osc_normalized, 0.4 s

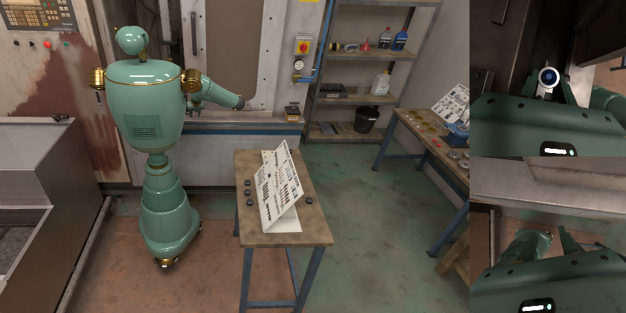R 320 -218 1011, 32 12 -94, 34 -94 0, 42. L 558 -93 1032, 1 -55 -84, -100 -2 0, 37. Base. Camera -1435 -386 1991, 79 -5 -61, -4 -100 3

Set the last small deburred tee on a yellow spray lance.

[0.000, 0.000, 0.000, 0.000, 0.000, 0.000, 0.23, 0.000, 0.002, -0.062, 0.000, 0.000, 0.000, 0.99, 0.000, 0.000, 0.000]
